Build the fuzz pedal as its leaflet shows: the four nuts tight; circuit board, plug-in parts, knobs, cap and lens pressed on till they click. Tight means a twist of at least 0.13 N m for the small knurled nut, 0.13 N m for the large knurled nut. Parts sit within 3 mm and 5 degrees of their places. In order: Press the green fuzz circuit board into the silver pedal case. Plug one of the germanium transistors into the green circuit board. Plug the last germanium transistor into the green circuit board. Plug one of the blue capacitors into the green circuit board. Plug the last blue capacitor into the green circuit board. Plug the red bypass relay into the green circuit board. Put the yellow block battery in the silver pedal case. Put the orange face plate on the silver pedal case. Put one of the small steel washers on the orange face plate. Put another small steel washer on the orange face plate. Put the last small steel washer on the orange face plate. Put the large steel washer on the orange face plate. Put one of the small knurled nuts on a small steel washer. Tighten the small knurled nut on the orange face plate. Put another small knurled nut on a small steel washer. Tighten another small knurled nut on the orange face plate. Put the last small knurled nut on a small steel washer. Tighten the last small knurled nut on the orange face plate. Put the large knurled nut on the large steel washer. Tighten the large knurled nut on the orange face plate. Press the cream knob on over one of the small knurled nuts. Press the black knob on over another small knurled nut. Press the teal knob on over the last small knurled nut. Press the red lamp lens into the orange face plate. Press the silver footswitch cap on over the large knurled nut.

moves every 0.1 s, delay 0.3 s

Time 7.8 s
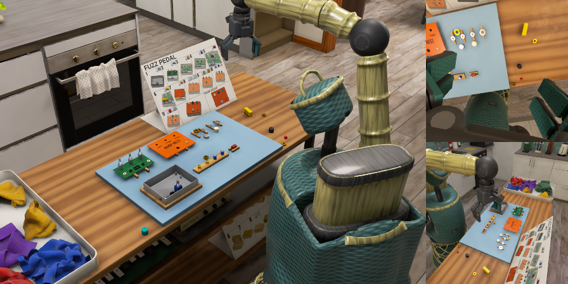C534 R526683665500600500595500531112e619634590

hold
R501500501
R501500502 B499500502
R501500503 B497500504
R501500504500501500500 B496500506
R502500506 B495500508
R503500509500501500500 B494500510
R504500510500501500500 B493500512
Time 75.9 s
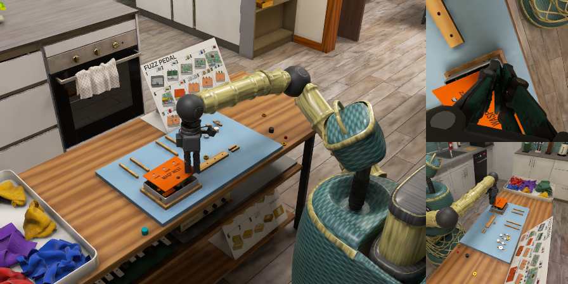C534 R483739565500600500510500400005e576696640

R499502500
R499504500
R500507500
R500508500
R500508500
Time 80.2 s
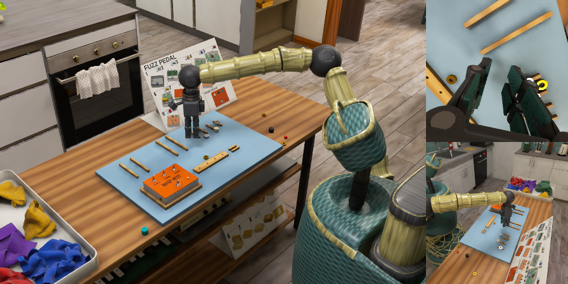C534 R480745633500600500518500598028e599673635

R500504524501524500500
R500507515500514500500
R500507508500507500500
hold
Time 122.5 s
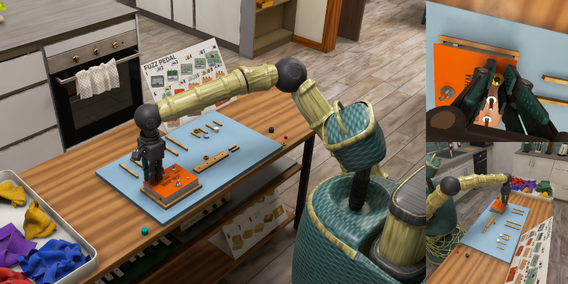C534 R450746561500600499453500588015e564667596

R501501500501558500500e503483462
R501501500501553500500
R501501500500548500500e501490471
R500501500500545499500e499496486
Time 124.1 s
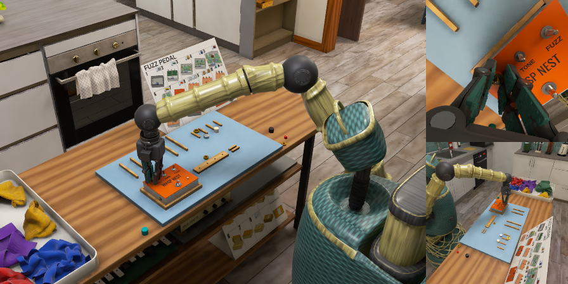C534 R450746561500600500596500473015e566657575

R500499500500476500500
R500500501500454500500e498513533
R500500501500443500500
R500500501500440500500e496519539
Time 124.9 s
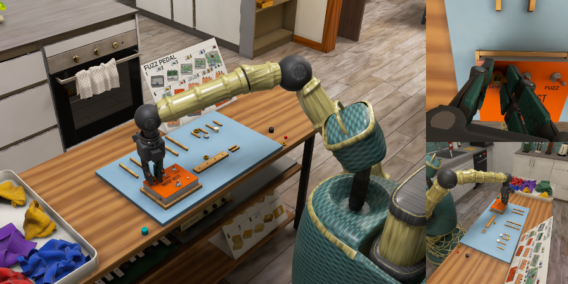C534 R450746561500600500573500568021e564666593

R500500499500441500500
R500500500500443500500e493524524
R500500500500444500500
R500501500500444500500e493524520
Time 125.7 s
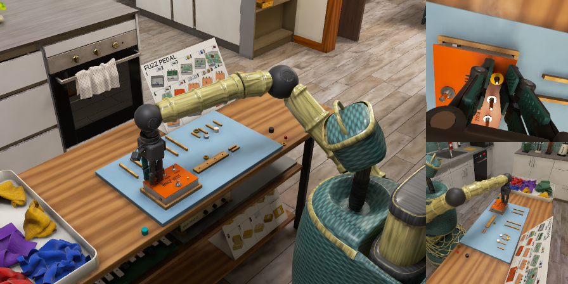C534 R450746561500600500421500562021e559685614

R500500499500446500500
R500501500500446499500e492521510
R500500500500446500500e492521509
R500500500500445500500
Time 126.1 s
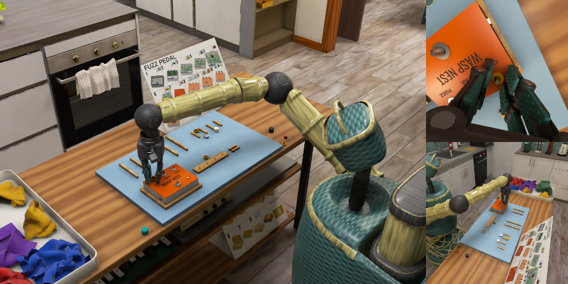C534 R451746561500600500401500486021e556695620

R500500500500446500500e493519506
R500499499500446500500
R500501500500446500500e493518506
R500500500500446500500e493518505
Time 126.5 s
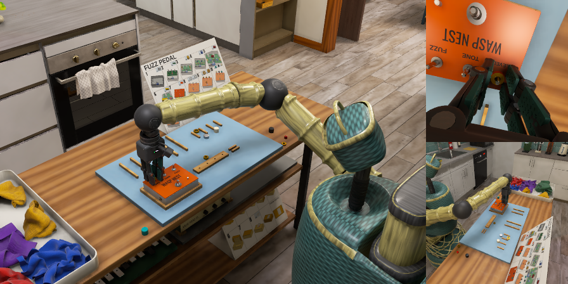C534 R451746561500600500442500418021e553703623

R500501500500447500500e494517504
R500501499500458500487
R500500499500477500500
R500499500501502500500e500500500
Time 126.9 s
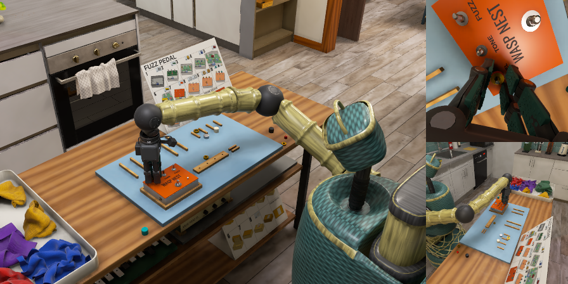C534 R450746561500600500518500402021e550710625

R500499500500529500500e502494499
R500499500500546500500
R500499500500552500500e506484496
R500499500500553500500e505485496
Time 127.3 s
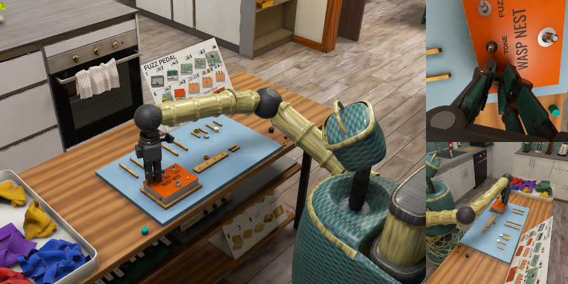C534 R450746561500600500519500402015e550710625

R500499500500553500500
R500499499501553500500e506482493
R500499499501554500500
R500499499500555500500e506481492
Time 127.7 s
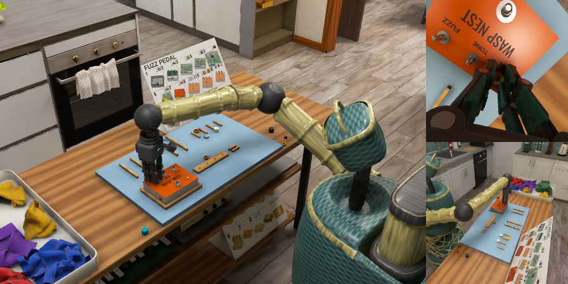C534 R450746561500600499445499417015e553703623

R500499499500555500500
R500499500500554500500e506480490
R500499500501555500500
R500499500500555500500e506480487
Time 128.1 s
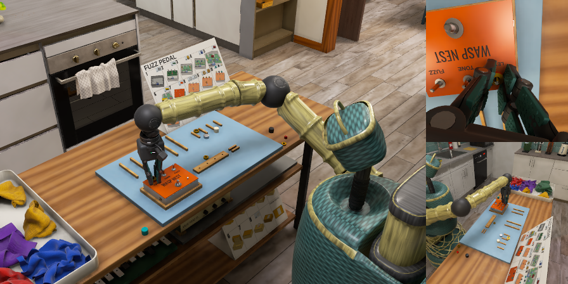C534 R451746561500600500404500473015e555697621

R500499500500555500500
R500499500500555500500e506479484
R500499500501557500500
R500499500501557500500e506477480
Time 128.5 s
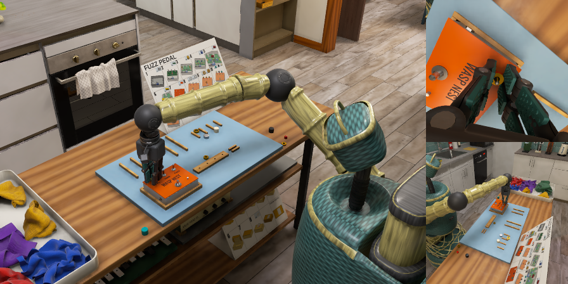C534 R451746561500600500420500560015e558686615

R500499500500557500500
R500499500500557500500e506478477
R500499500500557500500
R500499500500558500500e506477472
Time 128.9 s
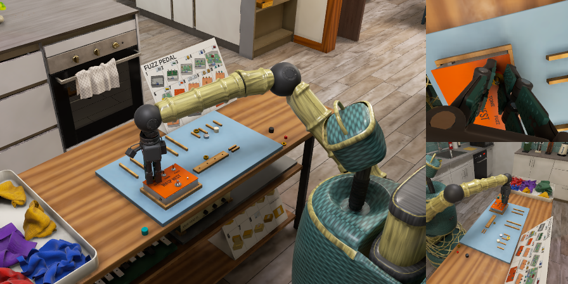C534 R450746561500600500492500600015e561676607

R500499500501559500500e505478470
R500499500501560499500
R500499500500560500500e504480464
R500499500501560500500
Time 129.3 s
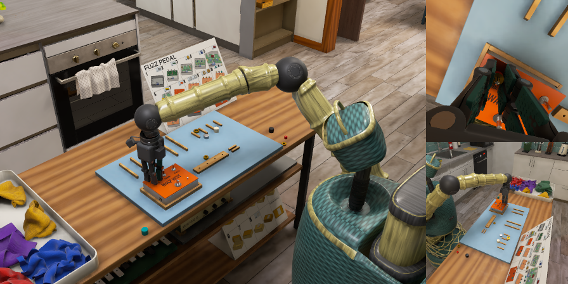C534 R450746561500600500562500578015e563669598

R500499500501559500500e503483461
R500499500501542500500
R501499500500519500500
R501499500500504500500
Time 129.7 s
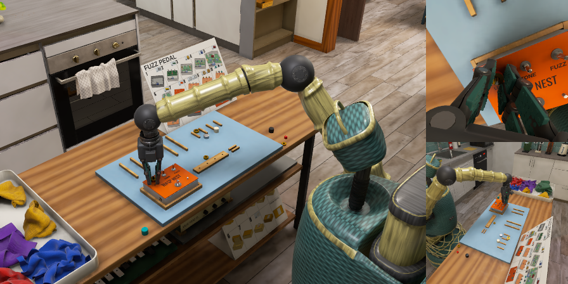C534 R450746561500600500599500489015e566659579

hold
R500499500500499500514
R500499500500499500507
R501499500501497500500
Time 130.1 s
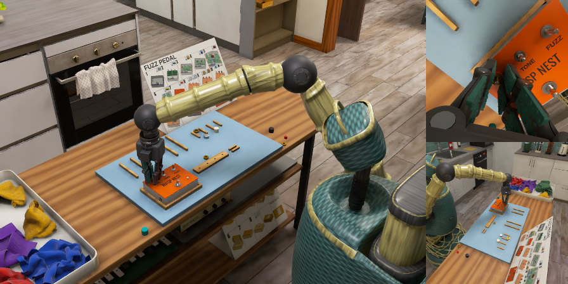C534 R450746561500600500596500473015e566658576

R501500500501480500500
R500500500500458500500e498512530
R500501501499444500500
R500501501500441500500e496520539
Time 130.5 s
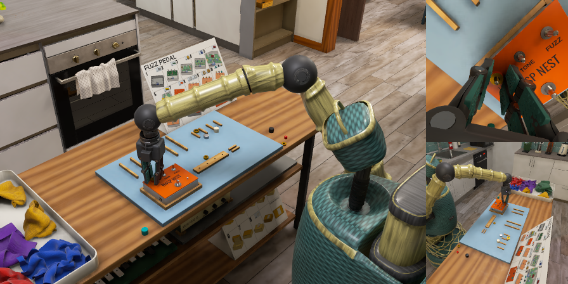C534 R451746561500600501599500485022e566658578

R500500499500440500500
R499500499500441500500e494522533
R500500500500441500500
R500500500500442500500e493523528
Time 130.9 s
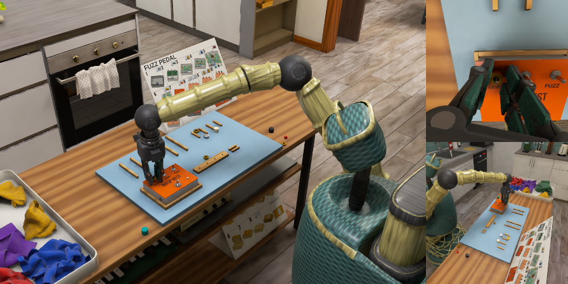C534 R451746561500600500576500565022e564666594

R500500500500443500500
R500501500500443499500e492524523
R500500499500444499500
R500500499500443500500e492524519
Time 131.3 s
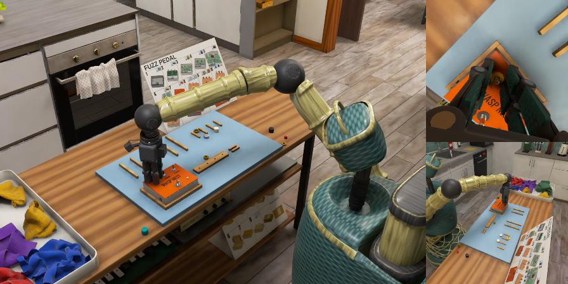C534 R450746561500600500500500600022e562676606

R500500500500444500500
R500500501500445500500e493523516
R500500500500446500500
R500501500500446500500e493522513
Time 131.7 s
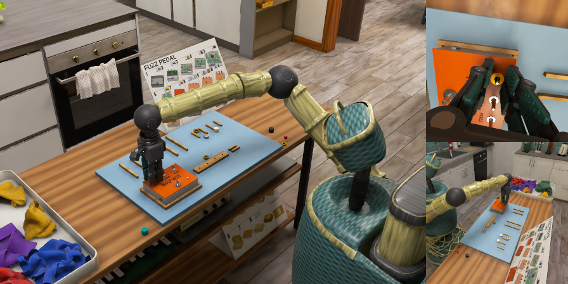C534 R451746561500600500425500566022e558685614

R500500499500445500500
R500501499500445500500e492521510
R500500499500446500500e492521510
R500500500500446500500
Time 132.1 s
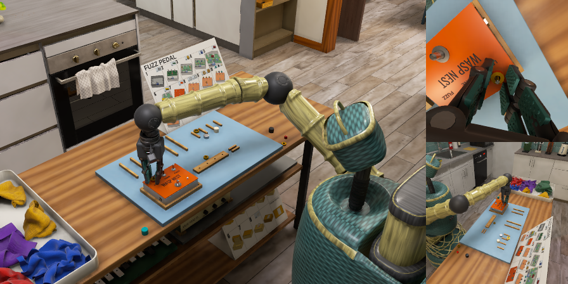C534 R450746561500600500400500491022e555694619

R500500500500446500500e494518507
R500500499500446500500e493520506
R500501500500446500500
R500500500500447500500e494517504
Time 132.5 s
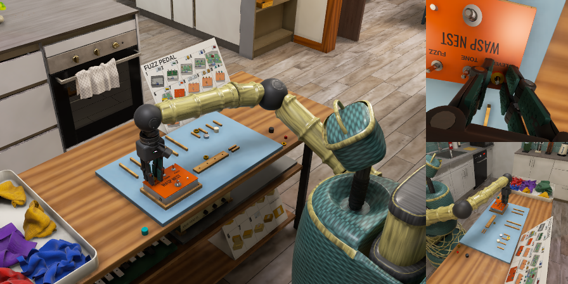C534 R450746561500600500438500422022e552703623

R501499500500448500500
R500501500500452500487e494515503
R500500499500470500500
R500500499500494500500
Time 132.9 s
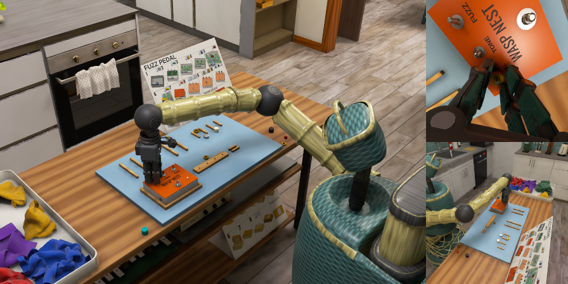C534 R450746561500600500512500401022e550710625

R500500500500521500500e502494499
R500500500500542500500e504489498
R500500500500552500500
R500500500501553500500e505484495
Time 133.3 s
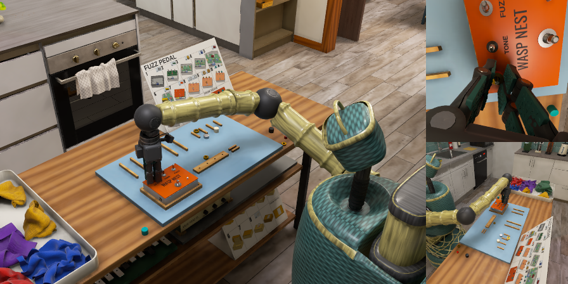C534 R450746561500600500532500405015e549712626

R500500500501553499500
R500500500500554499500e506483494
R501500500500554500500e506483494
R501500500501554500500
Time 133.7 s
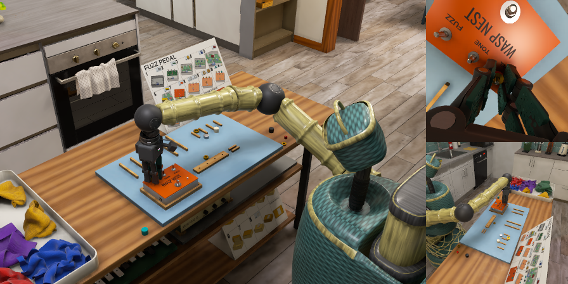C534 R450746561500600500459500409015e551706624

R500500500501555500500e507480492
R500500500501555500500
R500500500500555500500e507480490
R500500500500555500500
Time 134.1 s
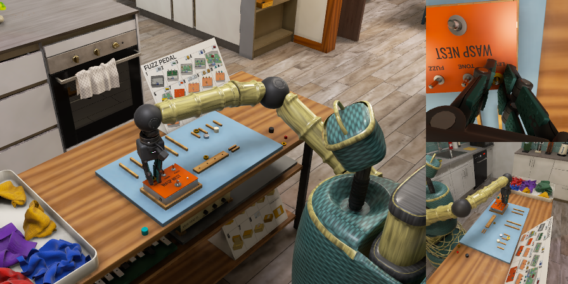C534 R450746561500600500406500467015e554698621

R500500500500555500500e507480487
R500500500501555500500
R500500500500556500500e506478484
R500500500500557500500
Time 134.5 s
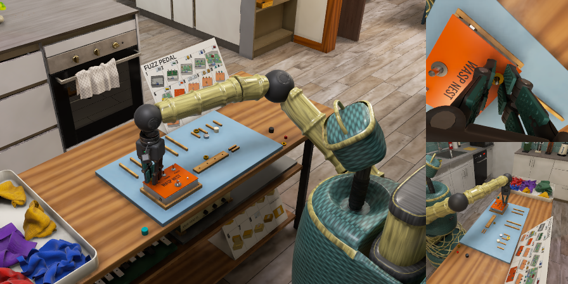C534 R450746561500600500416500555015e558688616

R500500500500557500500e507477480
R501500500501557499500
R501500500501557499500e506478476
R501500500501557500500
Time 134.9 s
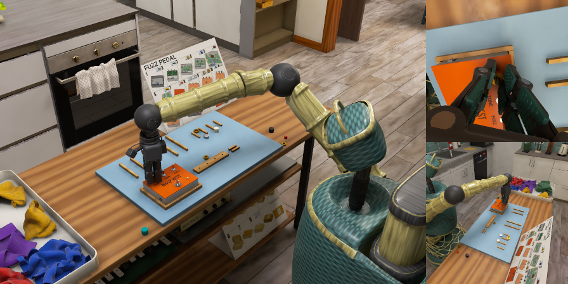C534 R450746561500600499475500597015e560680610

R500500500500559500500e506478471
R500500500501560500500
R500500500501560500500e505479466
R501500500501560500500
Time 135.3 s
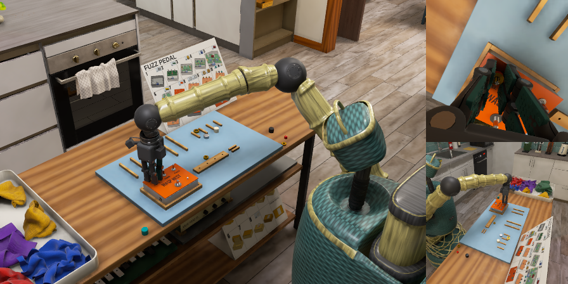C534 R450746561500600499566500575015e564668597

R501500500500560500500e503482462
R501500500500548499500
R500500500500525500500
R500500500501507500500
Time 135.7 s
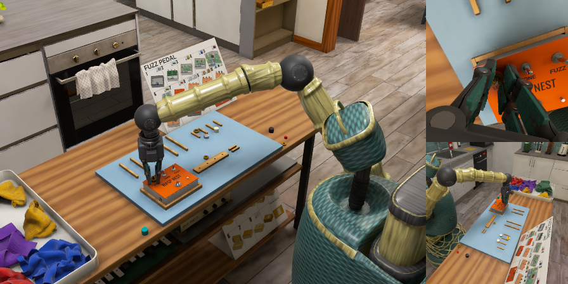C534 R450746561500600500600500496015e566660582

hold
hold
R500500500500499500514
R500500500500494500506
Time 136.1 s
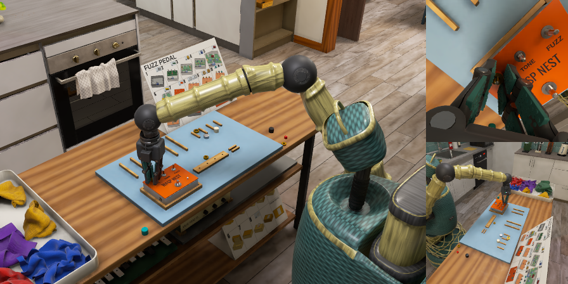C534 R450746561500600500596500474015e566658577

R500500500500474500500e499507519
R501500500500453500500
R500500501500443500500e496518538
R500500499500441500500
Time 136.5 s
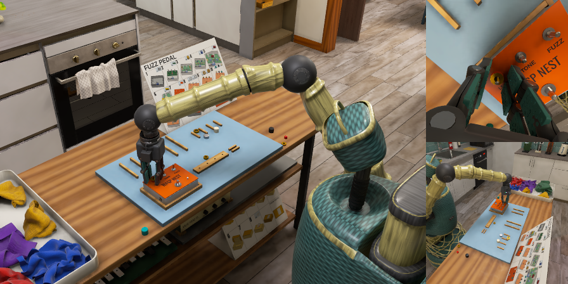C534 R450746561500600500600500490021e566659580

R500500500500440500500e494522535
R500500500500440500500
R500500500500442500500e493523529
R500500499500443500500
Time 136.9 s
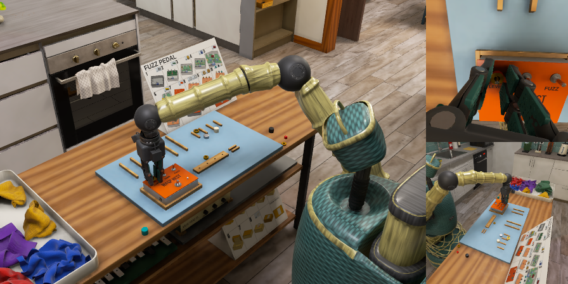C534 R451746561500600500571500570021e564667596

R500501500500443500500e492524525
R500500500500443500500
R500501500500443500500e492525521
R500500499500443500500
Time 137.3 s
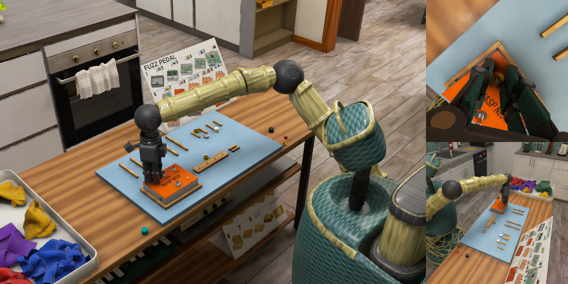C534 R451746561500600500494500600021e561677607

R500501500500444500500e492523516
R500500500501446500500e492522514
R500501500501446500500
R500500500500446500500e492521511
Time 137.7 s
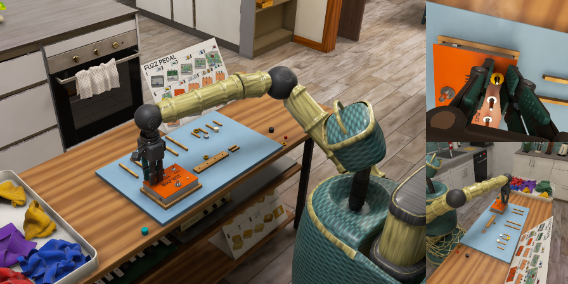C534 R451746561500600500421500561021e558687615

R500500500500446500500
R500501500500446500500e492521509
R500500499500446499500e492521508
R500500500500446500500e492520507
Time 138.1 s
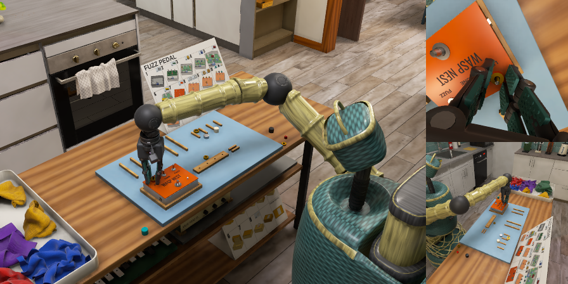C534 R450746561499600500401499485021e555696620

R500500500500446500500
R500500500500446500500e493518505
R500500499500446500500
R500501500500446500500e493517504
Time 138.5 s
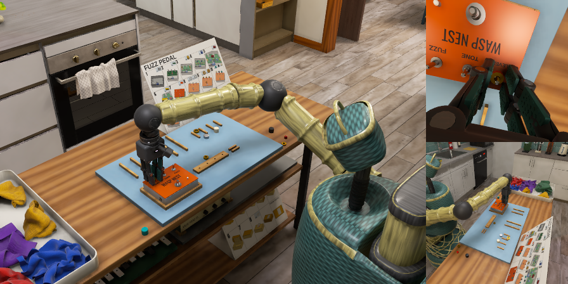C534 R450746561500600500442500418021e552704624

R501500499500447500500e494517504
R500500500500458500488
R500500500500477500500
R500499499501502500500e499500499
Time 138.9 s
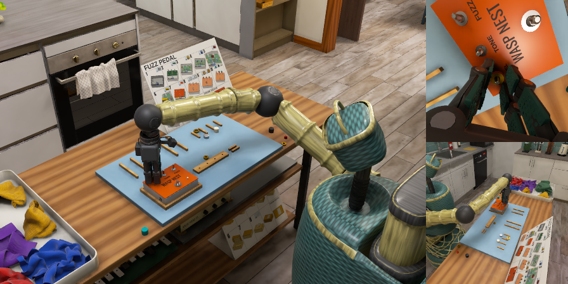C534 R451746561500600500518500402021e550711626

R500499499501529500500e501495498
R500499499500546500500
R500499500500552500500e506484496
R500499500500552500500
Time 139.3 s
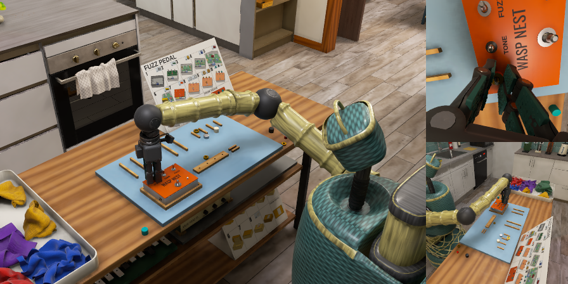C534 R450746561500600500520500402016e549712625

R500499500500553500500e506483495
R500499500500554500500
R500499500500555500500e506482494
R500499500501555500500
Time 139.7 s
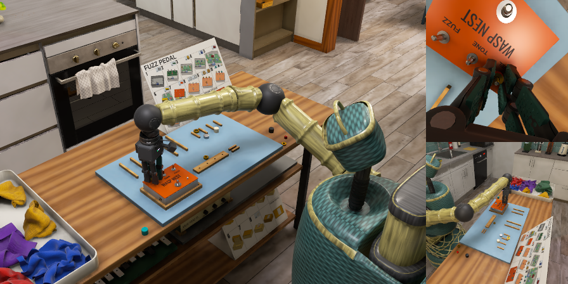C534 R450746561500600500454500411016e551706624

R500500500501555500500e506481491
R501500500501555500500
R501499500500554500500e506481490
R501500500500554500500
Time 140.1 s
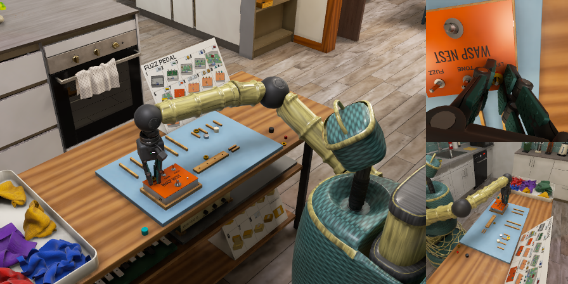C534 R450746561500600500401500483016e555696621

R501499500500555500500e506479487
R501499500500555499500
R500499500500556500500e506478483
R500499499501557500500
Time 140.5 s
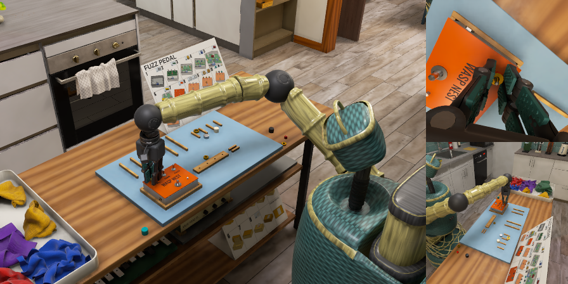C534 R450746561500600500420500560016e558688616

R501499500500557500500e507477480
R501499500500557500500
R501499500500557500500e506477476
R500499499501559499500e505478474
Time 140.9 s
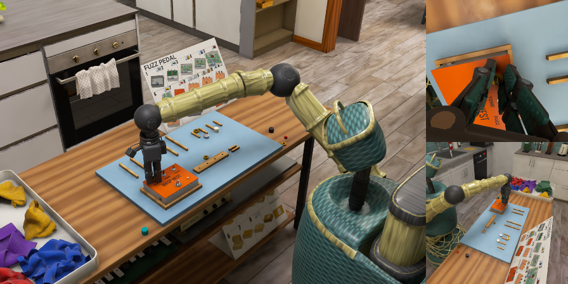C534 R450746561500600500492500600016e561678608

R500499499501559499500
R500499499500560500500e506478467
R500499499501560500500
R500499500501560500500e504481464
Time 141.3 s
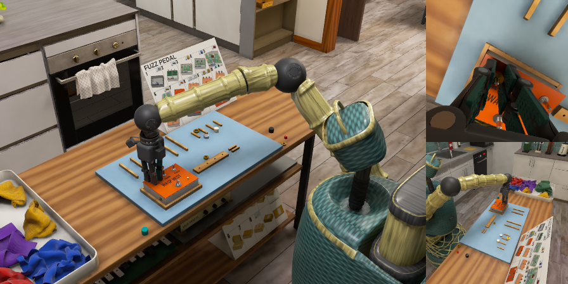C534 R450746561501600500571500571016e563668597

R500499500501559500500
R500499500500542500500
R500499500501519500500
hold
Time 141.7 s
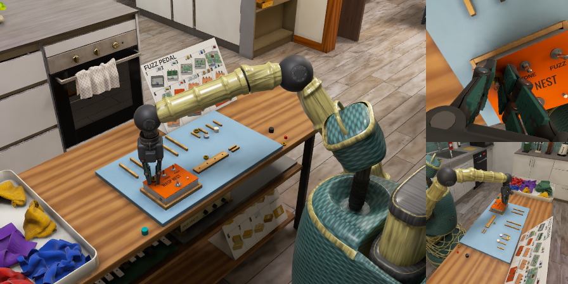C534 R450746561500600499599499490016e565660582

hold
R500499501500498501515
R500499501500494501506
R500500500500474500500e498508520
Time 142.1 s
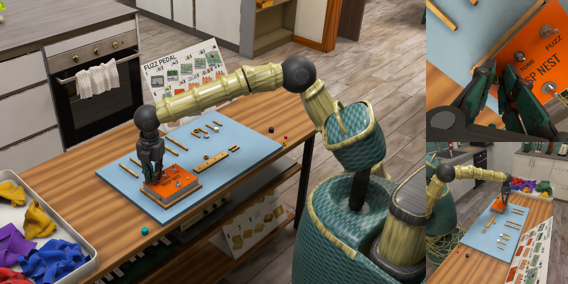C534 R451746561501600500596499473016e566659578

R500501499500452499500
R500501501500442500500e496519538
R500499500500441500500
R500500500500441500500e494522534
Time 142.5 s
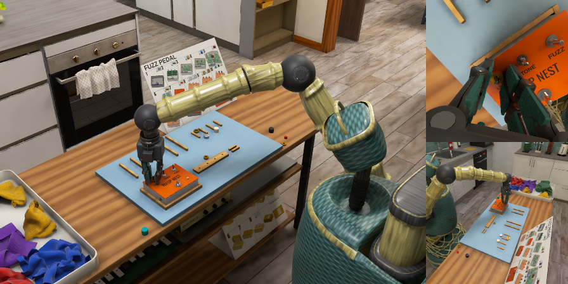C534 R450746561500600500599500511022e565662585

R500501499500441500500
R500501500500442500500e493523529
R500500499500443500500
R500500500500443499500e493524524
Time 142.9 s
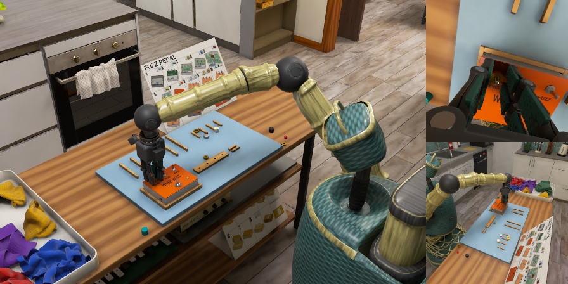C534 R450746561500600500563500577022e564668597

R501500500500443499500
R500500500500444500500e493524520
R500500500500444500500
R500500500500444500500e493523516
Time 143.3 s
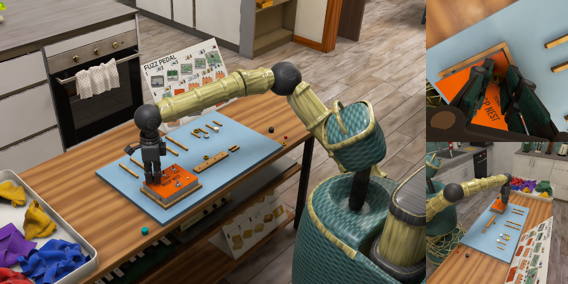C534 R451746561500600500473500596022e560680610

R500500499500445500500
R500501499500446500500e492522513
R500500500500446500500
R500501500500445500500e492522511
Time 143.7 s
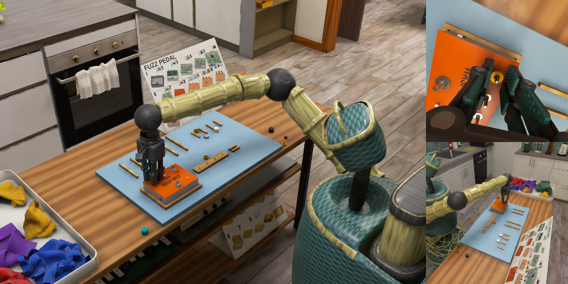C534 R451746561500600500410500544022e557690617

R500500500500446500500
R500500500500446500500e493520508
R500500500500446500500
R500501500500446500500e493519506
